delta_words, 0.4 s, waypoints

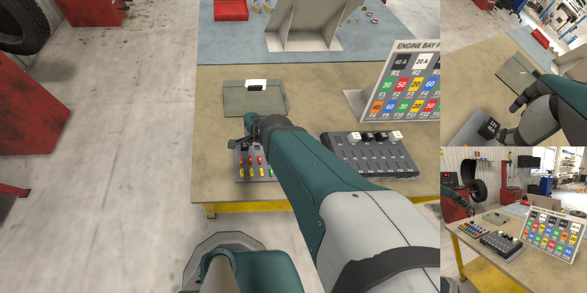R 93 512 309, 0 100 0, -3 0 100, 19, tips 15 23 125, 15 71 125, 7 43 74. Base. Head 88 62. Camera 613, 0 88 47, 100 0 0

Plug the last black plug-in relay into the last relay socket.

R left 2 down 58 tipaway 0 open 1t499500500i500500500m499500500 B500500500
